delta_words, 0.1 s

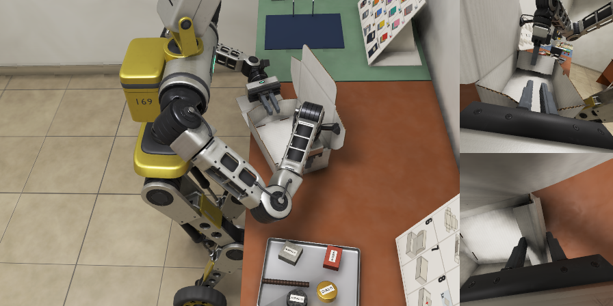R 138 1167 1025, -4 99 12, 32 13 -94, 39. L 57 1145 1223, 32 14 -94, -95 0 -32, 15. Base. Camera 1221, -6 74 67, 100 7 0

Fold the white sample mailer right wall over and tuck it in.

R down 7 near 2 tipnear 3 tipright 1 close 11 L right 2 down 5 tipaway 0 open 2 B500500500
